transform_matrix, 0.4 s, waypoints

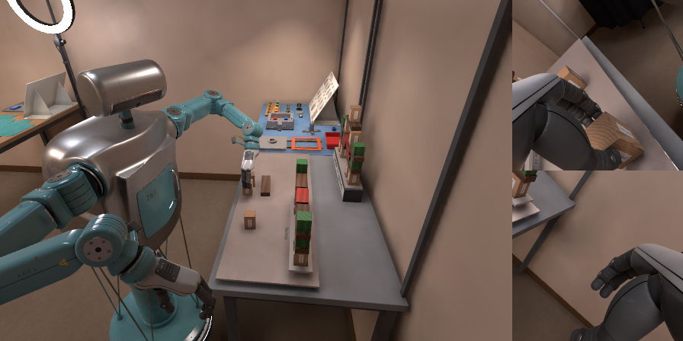R 454 -370 203, 1 0 -100, 98 21 1, 53, tips 15 13 124, 21 81 125, 4 81 125. L 364 301 64, 0 0 -100, -17 99 0, 35, tips 15 -23 124, 21 -73 125, 4 -73 125. Base. Camera 698 -674 729, -25 82 -51, 96 28 -3
right matrix: -0.205 0.979 0.006 0.454 0.979 0.205 0.001 -0.370 0.000 0.007 -1.000 0.203; gripper: 0.053; thumb: 0.015 0.013 0.124; index: 0.021 0.081 0.125; middle: 0.004 0.081 0.125
left matrix: -0.985 -0.170 0.001 0.364 -0.170 0.985 -0.001 0.301 -0.001 -0.001 -1.000 0.064; gripper: 0.035; thumb: 0.015 -0.023 0.124; index: 0.021 -0.073 0.125; middle: 0.004 -0.073 0.125
base: 0.000 0.000 0.000

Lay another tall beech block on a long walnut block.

right matrix: -0.205 0.979 0.007 0.454 0.979 0.205 0.001 -0.370 0.000 0.007 -1.000 0.203; index: 0.021 0.080 0.125; middle: 0.005 0.080 0.125
left matrix: -0.945 -0.326 -0.001 0.391 -0.326 0.945 0.005 0.274 -0.001 0.005 -1.000 0.143; gripper: 0.021; thumb: 0.016 -0.038 0.121; index: 0.021 -0.063 0.123; middle: 0.004 -0.069 0.124
